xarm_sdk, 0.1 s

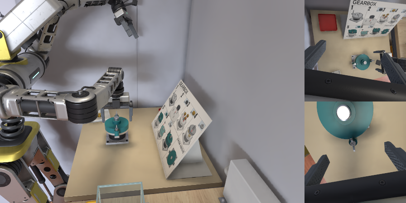R 429 -27 150, 0 0 -100, 100 1 0, 110. L 519 241 475, 45 -36 -81, -32 -92 24, 110. Base. Camera 455 -898 655, 13 89 -43, 99 -14 3
right.set_servo_cartesian([428.7, -27.0, 149.5, -179.9, -0.2, 90.4])
right.set_gripper_position(850)
left.set_servo_cartesian([519.4, 240.8, 474.5, 163.9, -32.0, -10.2])
left.set_gripper_position(850)
base.move(0.0, 0.0, 0.0)

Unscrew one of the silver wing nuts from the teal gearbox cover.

right.set_servo_cartesian([426.5, -25.3, 136.5, -179.8, -0.2, 90.4])
right.set_gripper_position(541)
left.set_servo_cartesian([519.2, 241.0, 474.2, 163.9, -32.1, -10.2])
base.move(-0.1, 0.0, 0.0)
